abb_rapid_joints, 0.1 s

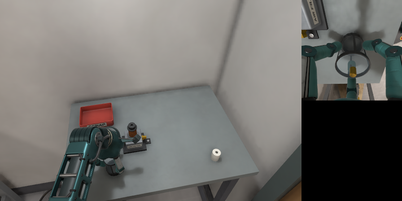R joints 32 6 88 -13 -56 -160, 411 -234 46, 0 0 -100, -65 76 0, 47, tips 0 -30 151, 29 16 151, -28 16 152. Torso joints 843. Base. Camera 21 -185 716, 63 -33 -71, -47 -88 -1
MoveAbsJ [32.4,6.5,87.9,-12.9,-56.3,-159.5], vmax, fine, tool0;
g_MoveTo 46.9;
Set_thumb [0.0,-30.2,150.5];
Set_index [28.6,16.5,151.4];
Set_middle [-27.8,16.0,151.5];
Set_torso [842.7];
Set_base [0.0,0.0,0.0];

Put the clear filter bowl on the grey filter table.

MoveAbsJ [32.5,6.4,88.0,-12.9,-56.2,-159.6], vmax, fine, tool0;
g_MoveTo 31.9;
Set_thumb [0.0,-15.2,145.0];
Set_index [6.1,5.5,140.4];
Set_middle [-5.3,5.0,140.5];
